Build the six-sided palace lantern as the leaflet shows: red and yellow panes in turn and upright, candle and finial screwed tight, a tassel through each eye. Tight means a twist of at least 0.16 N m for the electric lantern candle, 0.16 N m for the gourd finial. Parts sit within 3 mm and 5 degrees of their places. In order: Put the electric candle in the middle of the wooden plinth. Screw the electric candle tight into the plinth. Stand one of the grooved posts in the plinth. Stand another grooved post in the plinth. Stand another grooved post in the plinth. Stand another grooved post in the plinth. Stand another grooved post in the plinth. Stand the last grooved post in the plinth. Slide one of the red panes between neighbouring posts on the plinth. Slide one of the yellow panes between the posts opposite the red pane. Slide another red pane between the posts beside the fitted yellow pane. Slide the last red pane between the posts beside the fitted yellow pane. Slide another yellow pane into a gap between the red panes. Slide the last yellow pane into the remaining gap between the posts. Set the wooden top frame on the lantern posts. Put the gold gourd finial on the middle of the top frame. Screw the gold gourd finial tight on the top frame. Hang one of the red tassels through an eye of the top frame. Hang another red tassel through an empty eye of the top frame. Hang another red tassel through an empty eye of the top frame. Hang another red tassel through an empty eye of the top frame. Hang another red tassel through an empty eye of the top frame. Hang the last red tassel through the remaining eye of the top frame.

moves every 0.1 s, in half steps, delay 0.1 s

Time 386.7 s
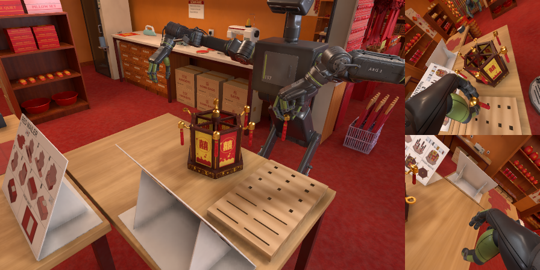C530 R455593534500600499431500428052t515513624i524580625m506581625r490541566l478539560e494563623 L571593441499600501598501478014t515469624i525440625m506438625r490458556l478459551e668559432

L415430550502500502500e409436496
L414432552
L409440555
L405454557
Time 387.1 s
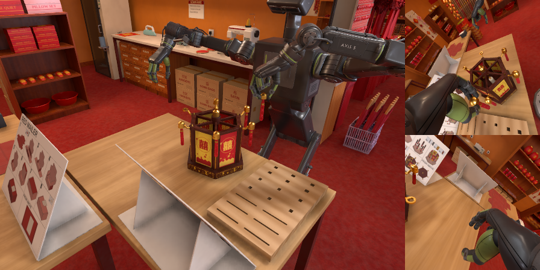C530 R455593534500600499431499428052t515513624i524580625m506581625r490541566l478539560e494563623 L550577453499600502598501478014t515469624i525440625m506438625r490457556l478458551e642544431

L400470560e396460522
L400486560e398466529
L398494561501500504500e397476535
L398500559e397486539
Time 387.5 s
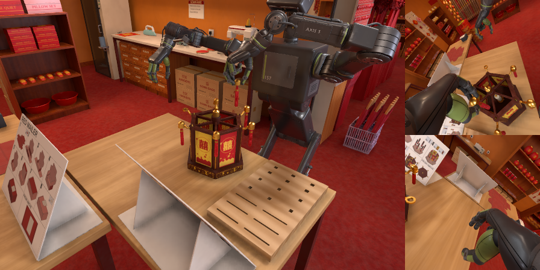C530 R455593534500600499431500428052t515513624i524580625m506581625r490541566l478539560e494563623 L528571466499600502597501478014t515469624i525440625m506438625r490457555l478458551e619536437

L400508560e395494544
L400516560e398502549
L403530558e402514552
L406540555502500502500e406524555
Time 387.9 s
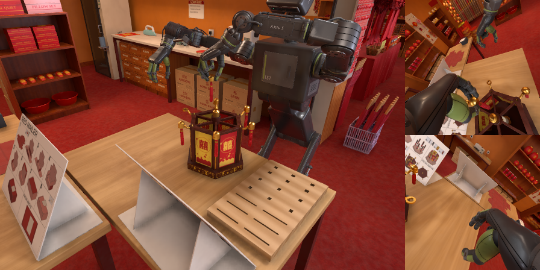C530 R455593534500600499431499428052t515513624i524580625m506581625r490541566l478539560e494563623 L508573478498600503597502478014t515469624i525440625m506438625r490457555l478458551e602535445

L415544550e416530555
L424542546e422540552
L447534532499500504500e444544534
L470528518
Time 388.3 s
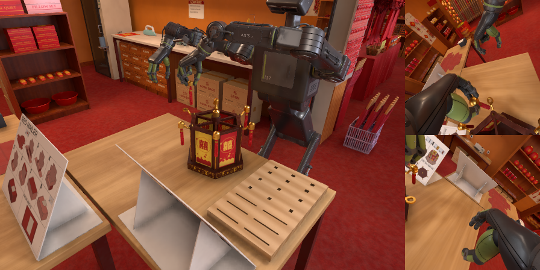C530 R455593534500600499431500428052t515513624i524580625m506581625r490541566l478539560e494563623 L487583490498600504597502478014t515469624i525440625m506438625r490457556l478458551e581544458

L489516504t501485495i498508497m500508496
Lt501488497i498506498m500507497
L504498499
hold
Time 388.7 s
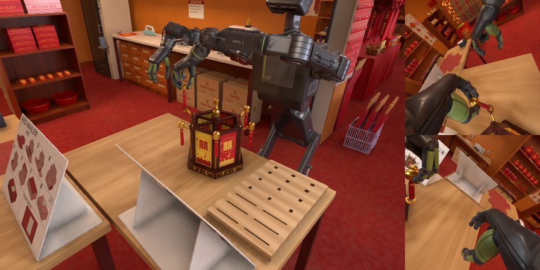C530 R455593534500600499431499428052t515513624i524580625m506581625r490541566l478539560e494563623 L484586492497600503597504478015t515469624i524440625m506438625r490457556l478458551e580546459

Lt501487496
hold
L506498499
hold
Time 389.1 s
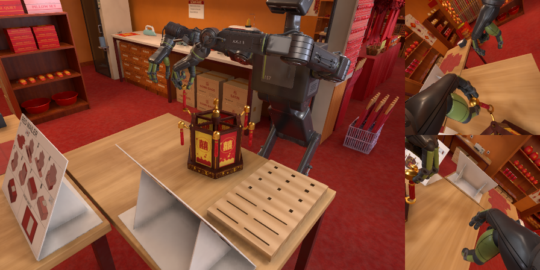C530 R455593534500600499431499428052t515513624i524580625m506581625r490541566l478539560e494563623 L483586492497600503597504478015t515469624i524440625m506438625r490457556l478458551e580546459

hold
hold
hold
L504498501500500498500
L503500505497500495500
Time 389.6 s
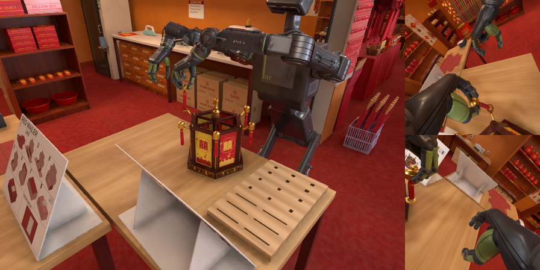C530 R455593534500600499431499428052t515513624i524580625m506581625r490541566l478539560e494563623 L484586492497600503597504478015t515469624i524440625m506438625r490457556l478458551e580546459

L503502507497498495500
L503506505
L504508499e490516500
L504508499e493522496
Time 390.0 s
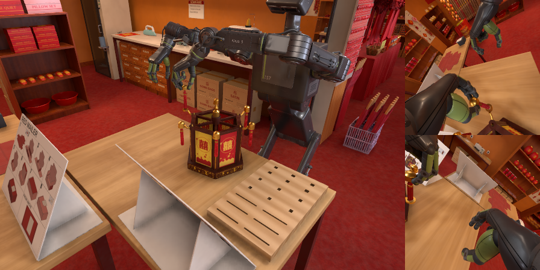C530 R455593534500600499431499428052t515513624i524580625m506581625r490541566l478539560e494563623 L484587492500600502598501479015t515469624i524440625m506438625r490457556l478458551e579547460

L504506499e492516498
L504506501
L504504501
hold
